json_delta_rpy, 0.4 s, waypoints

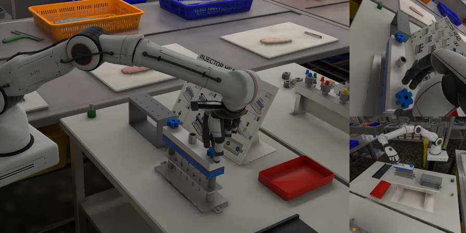R 459 -513 1048, 0 0 -100, 58 82 0, 58, tips 21 27 177, 34 106 178, 9 106 178, -14 57 94, -30 55 85. Base. Camera -518 -1332 1811, 62 63 -46, 72 -69 4

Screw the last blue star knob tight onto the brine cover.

{"arm": {"grip": 0.34, "thumb": {"thumb_x": 0.1, "thumb_y": 6.4, "thumb_z": 0.0}, "index": {"index_x": 0.0, "index_y": -8.1, "index_z": 0.0}, "middle": {"middle_x": 0.0, "middle_y": -6.3, "middle_z": 0.0}, "ring": {"ring_x": -0.1, "ring_y": 0.1, "ring_z": 0.4}, "little": {"little_x": 0.4, "little_y": 0.0, "little_z": -0.1}}, "base": {"forward": 0.1, "left": 0.7, "turn_left": 0.0}}
